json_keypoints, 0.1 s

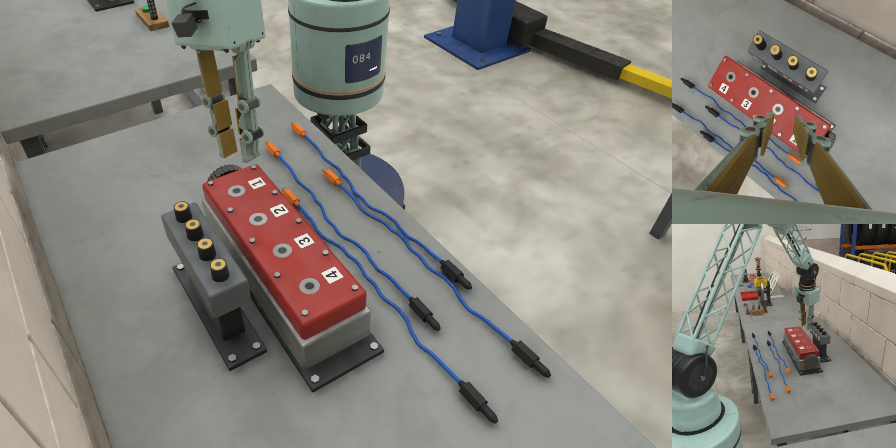R 607 -585 257, 25 -7 -97, -88 -43 -20, 39. Camera 1327 -845 798, -61 38 -70, 53 85 0
{"arm": {"points": [576.9, -576.1, 373.0, 632.8, -572.1, 262.8, 580.8, -597.4, 251.3]}}

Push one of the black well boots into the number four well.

{"arm": {"points": [609.6, -562.6, 362.0, 673.5, -562.2, 256.2, 619.4, -579.0, 239.9]}}
